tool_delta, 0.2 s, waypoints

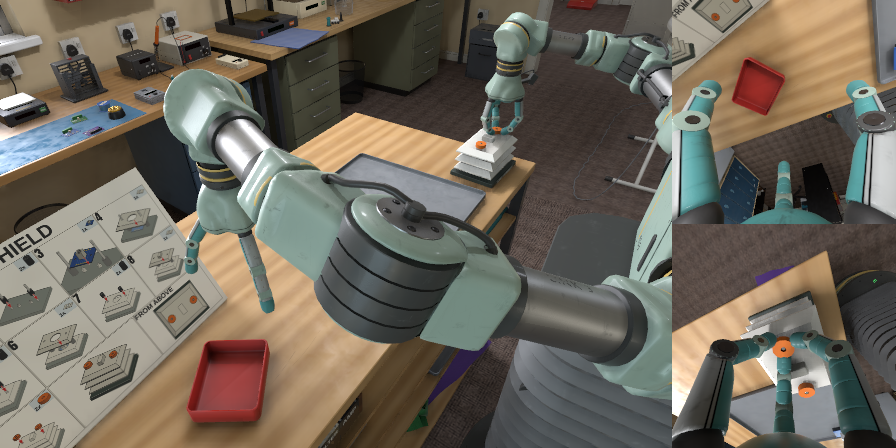R 401 551 1066, 0 100 0, -5 0 -100, 19, tips 0 -18 146, 15 8 146, -15 9 146. L -149 435 456, 0 100 0, 54 0 84, 142, tips 0 82 147, 71 -41 147, -71 -41 147. Base. Camera 655, -3 62 78, 100 5 0

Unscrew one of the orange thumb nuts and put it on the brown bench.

R500500500500500375485t500511496i488493494m512492493 L500499500500500500500 B501499500
